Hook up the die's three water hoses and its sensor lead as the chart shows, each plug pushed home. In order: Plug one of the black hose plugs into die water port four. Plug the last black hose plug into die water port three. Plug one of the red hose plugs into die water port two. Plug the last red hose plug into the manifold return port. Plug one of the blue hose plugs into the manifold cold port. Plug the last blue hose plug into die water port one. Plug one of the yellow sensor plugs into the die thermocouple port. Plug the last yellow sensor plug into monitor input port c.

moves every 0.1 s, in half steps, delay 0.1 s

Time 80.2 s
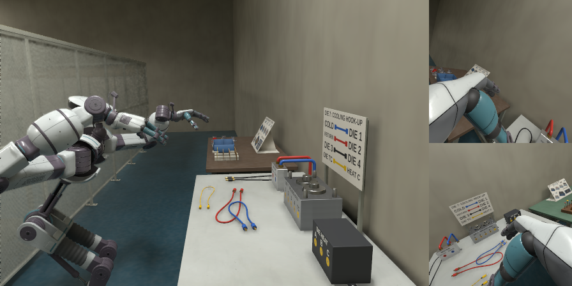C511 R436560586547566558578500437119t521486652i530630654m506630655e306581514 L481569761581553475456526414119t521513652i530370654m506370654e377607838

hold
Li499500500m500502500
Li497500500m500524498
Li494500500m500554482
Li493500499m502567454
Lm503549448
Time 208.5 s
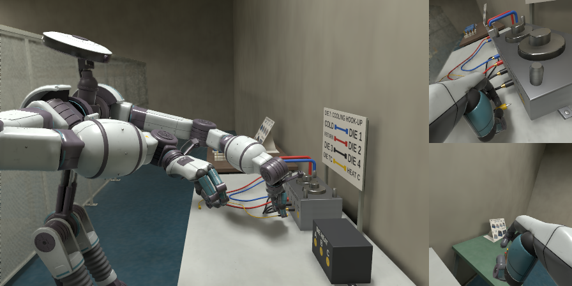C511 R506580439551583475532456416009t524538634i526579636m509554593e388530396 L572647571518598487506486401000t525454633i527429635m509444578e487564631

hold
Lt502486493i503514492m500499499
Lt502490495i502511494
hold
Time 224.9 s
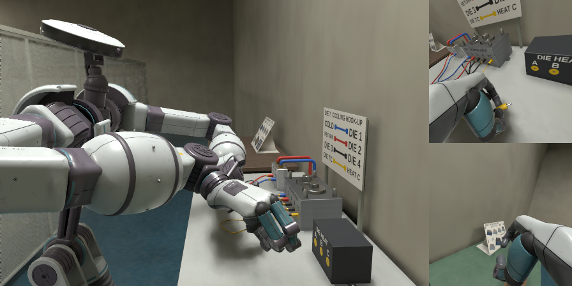C511 R534580383551583475532456416009t524538634i526579636m509554593e417530341 L539638517506598479444486418000t525455632i528430635m509444579e506558616

L548508408494460502500e528534389
L548508408494460502500e524532388
L548510408494458500500e517532386
L548510410494458500500e511530387
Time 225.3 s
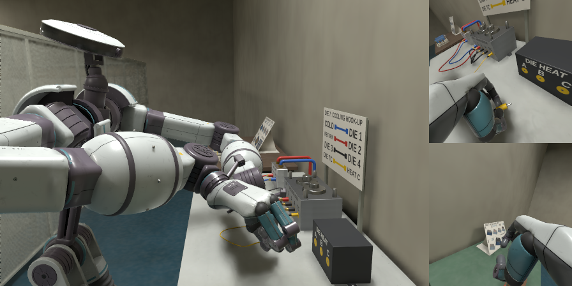C511 R534580383551583475532456416009t524538634i526579636m509554593e416530341 L549640498510597478471482406000t525455632i528430635m509444579e512565593

L550516423494458500500e506528397
L548522440494462500500e499526411
L543524466495470497500e495524441
L532520487497480497500e491526467
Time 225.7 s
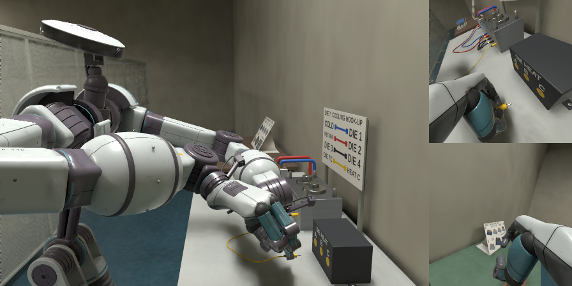C511 R534580383551583475532456416009t524538634i526579636m509554593e416530341 L559643482516596478500478403000t525455632i528430635m509444579e514571572

L519518501497488497500e491528488
L511510503499492496500e493522496
L507502502499496498500
hold
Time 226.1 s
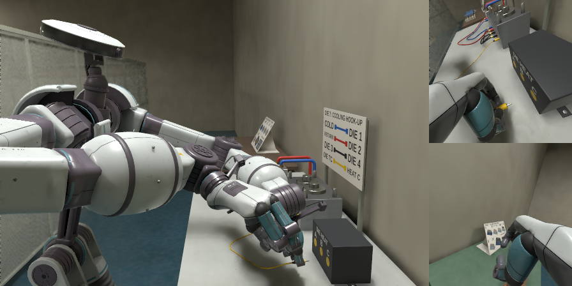C511 R534580384551583475532456416009t524538634i526579636m509554593e416530341 L564646480519596478510476403000t525455632i528430635m509444579e512576567

hold
hold
L517502502499504502500
L533502501499506504500
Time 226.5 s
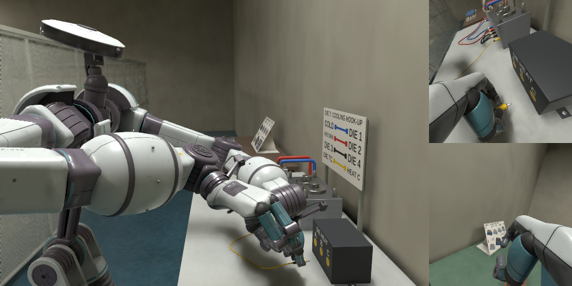C511 R534580383551583476532456416009t524538634i526579636m509554593e416530341 L564647480520596478511476403000t525455632i528430635m509444579e512576567

L542502501499504504500
L535500499
L521500501
L508498500500500500500
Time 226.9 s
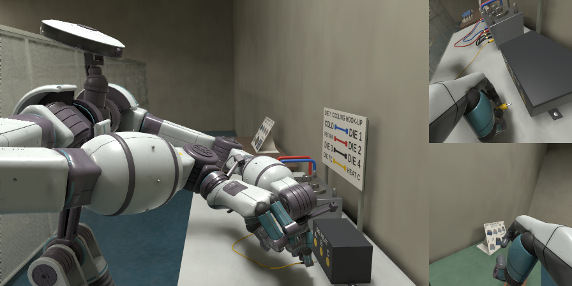C511 R534580383551583475532456416009t524538634i526579636m509554593e416530341 L571647480516596477509476403000t525455632i528430635m509444579e512575564

hold
hold
L509500502
L519500503
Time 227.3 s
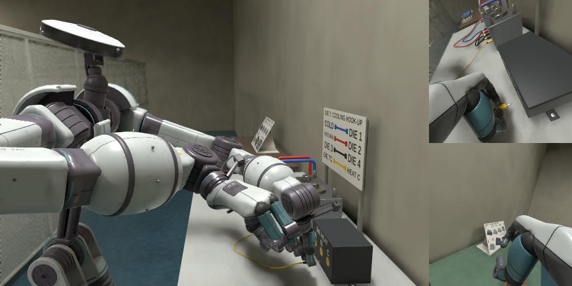C511 R534580383551583475532456416009t524538634i526579636m509554593e416530341 L572647480516596477509476403000t525455632i528430635m509444579e512574564

L525500502
L523500500
L516500500
L512500499
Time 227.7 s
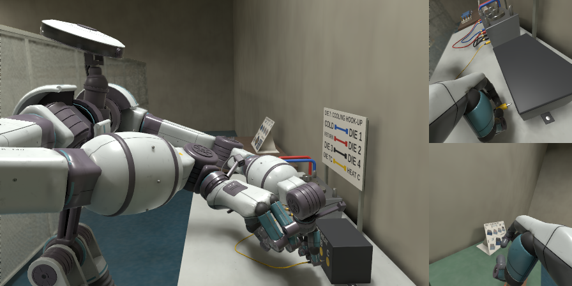C511 R534580383551583475532456416009t524538634i526579636m509554593e416530341 L576647481516596478509476403000t525455632i528430635m509444579e513574562

L510500499
L510500499
hold
hold
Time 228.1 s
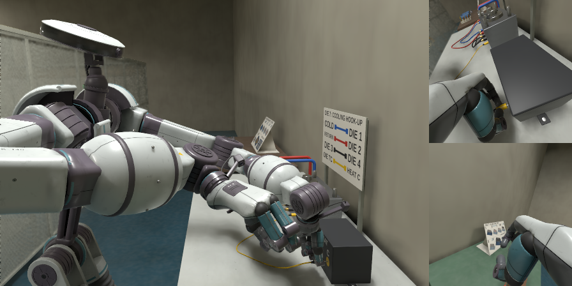C511 R534580383551583475532456416009t524538634i526579636m509554593e416530341 L579647481516596477509476403000t525455632i528430635m509444579e513573560

hold
L504498501
L508498500500498500500
L512498499
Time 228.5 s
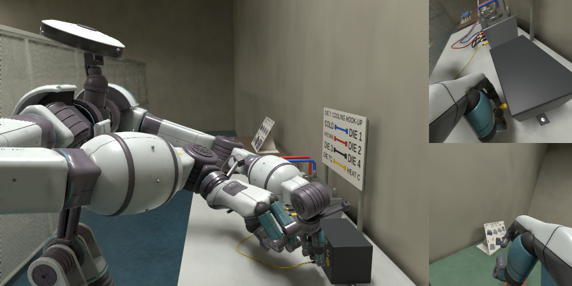C511 R534580383551583476532456416009t524538634i526579636m509554593e416530341 L579647481516596477509476403000t525455632i528430635m509444579e513573560

L515498500500496500500e503490489
L513500501
L515498502500496500500
L517500502
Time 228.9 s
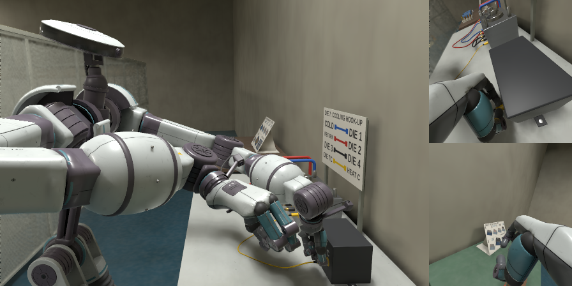C511 R534580383551583475532456416009t524538634i526579636m509554593e416530341 L581647481516596478511476404000t524455632i528430635m509444579e513572559

L519500501500496500500
L521500503
L519500503500496500500
L519498503t505478487
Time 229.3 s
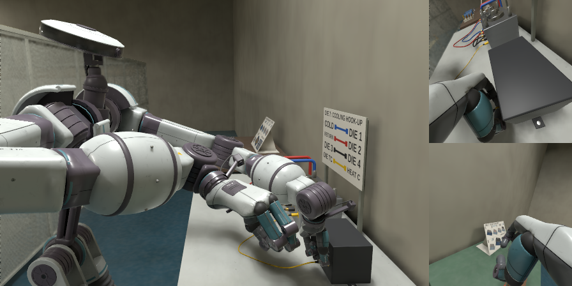C511 R534580383551583475532456416009t524538634i526579636m509554593e416530341 L582647481516596478513476404000t523454632i527430635m509444579e513572557

hold
hold
hold
L515500502
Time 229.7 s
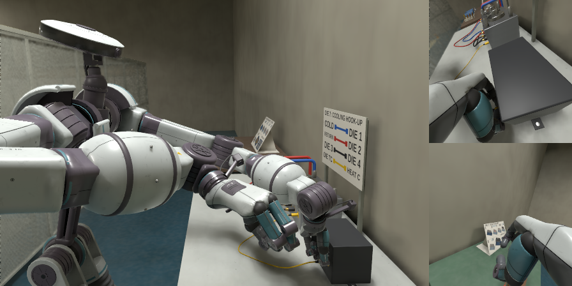C511 R534580383551582476532456416009t524538634i526579636m509554593e416530341 L583647481517596478514476404000t521454632i527430635m509444579e513572557

L511500501
L504500501
L500500500
L498500499
L498500499
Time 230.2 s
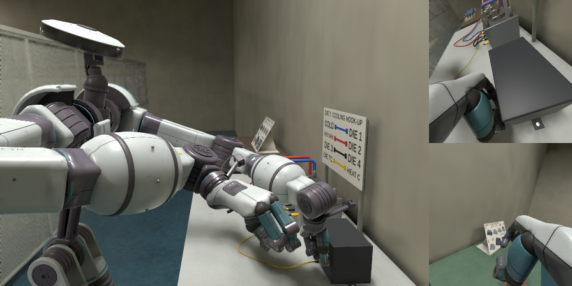C511 R534580383551583476532456416009t524538634i526579636m509554593e416530341 L582647481517596478514476404000t522454632i528430635m509444579e513572557

hold
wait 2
L498500499
hold
hold
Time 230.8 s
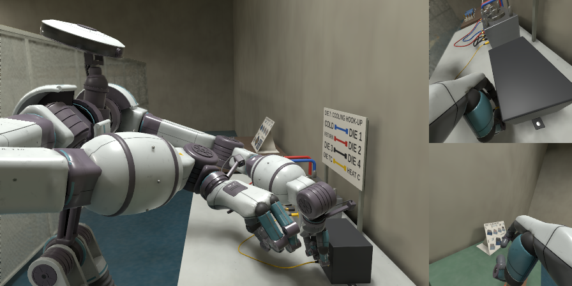C511 R534580383551583476532456416009t524538634i526579636m509554593e416530341 L582647481517596478514476404000t523454632i528430635m509444579e513572557

Lt503483491i503517490
L500500500t501494497i501506497
Lt500501500i500501500
Li500499500
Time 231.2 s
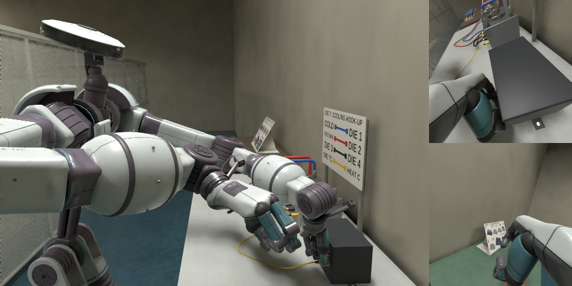C511 R534580383551583476532456416009t524538634i526579636m509554593e416530341 L582647481517596478514476404000t522455632i528430635m509444579e513572557

L499500498t501501500
Lt501501500i500499500
Lt501503500i500498500
Lt500507500i499493499m500501504
Lt501506500i499493499m500502508
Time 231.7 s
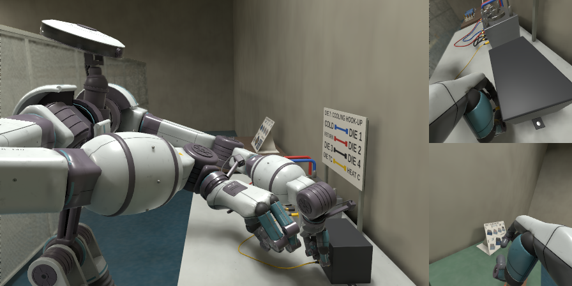C511 R534580383551583476532456416009t524538634i526579636m509554593e416530341 L582647481517596478514476404001t523457632i527427636m509444579e513572557

Lt501503501m500502509
L498494501i499499501m500501509
L484474500m500500506
L464452504e507484533
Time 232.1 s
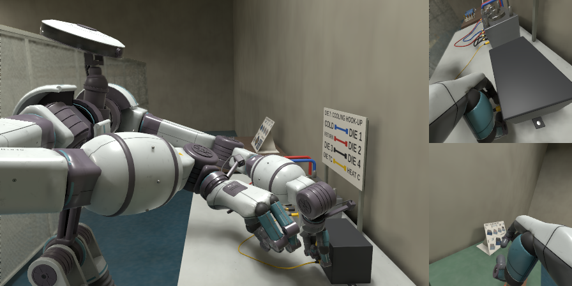C511 R534580383551583476532456416009t524538634i526579636m509554593e416530341 L582646480517596478514476404008t524462633i526421635m509446590e513572557

L436430515501508498500i500501500e510478561
L415420531504516493500t500502500i500499500m500500501e509476587
L400428552505526488500t500505500i499495500e502480607
L396442567507532486500t500508500i499492499e496480617
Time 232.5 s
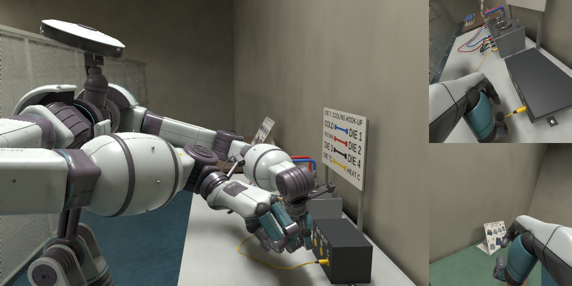C511 R534580383551583476532456416009t524538634i526579636m509554593e416530341 L568632484520596478506477403009t524463633i526421636m509446592e514569569

L401454572507536488500t500510500i499490499e491476614
L412460565505534488500t500508500i499492499e490476600
L432470549503530489500i499495500e488478578
L453480533502524491500e490482555
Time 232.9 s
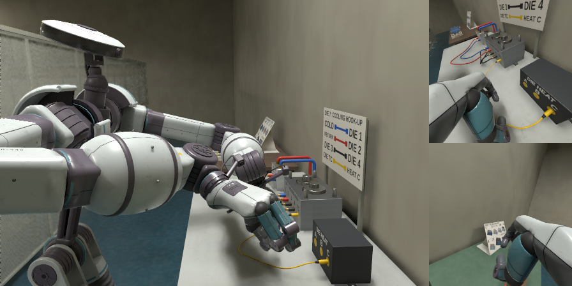C511 R534580384551583476532456416009t524538634i526579636m509554593e416530341 L551623496525594477483481403024t524473633i525411635m509446593e513564592

L476490517503514495500
hold
L499500498501500502500
hold
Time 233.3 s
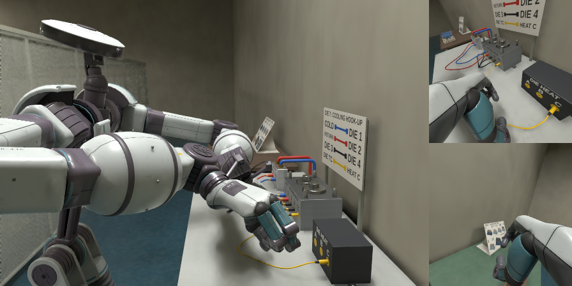C511 R534580383551583476532456416009t524538634i526579636m509554593e416530341 L545620501527593475472483406026t524474633i525409635m509446593e511562599

L500500500
hold
hold
hold
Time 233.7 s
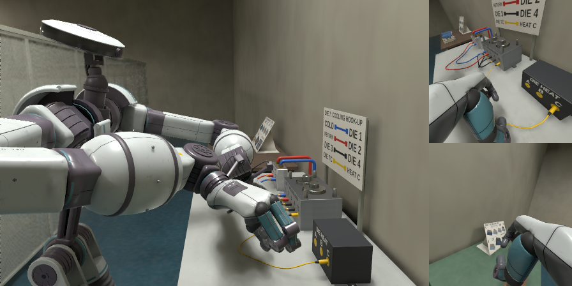C511 R534580383551583476532456416009t524538634i526579636m509554593e416530341 L545620501526593475472483406026t524474633i525409635m509446593e511562599

hold
hold
hold
hold
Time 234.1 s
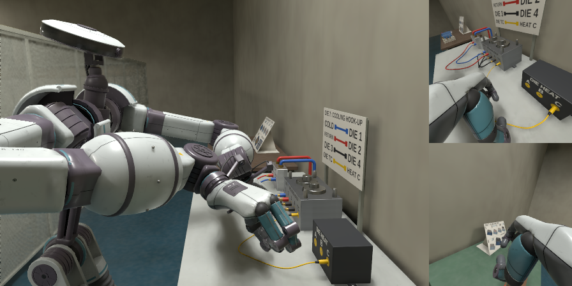C511 R534580383551583476532456416009t524538634i526579636m509554593e416530341 L545621501526593475472483406026t524474633i525409635m509446593e511562599

hold
hold
hold
hold
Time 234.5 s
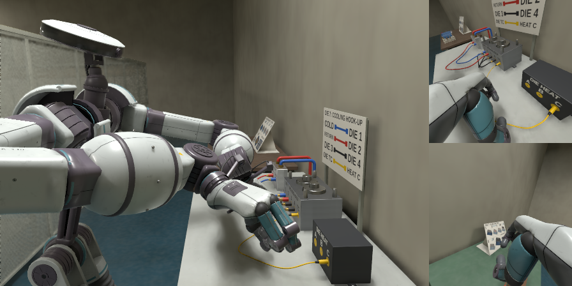C511 R534580383551583476532456416009t524538634i526579636m509554593e416530341 L545621501526593475472483406026t524474633i525409635m509446593e511562599

done
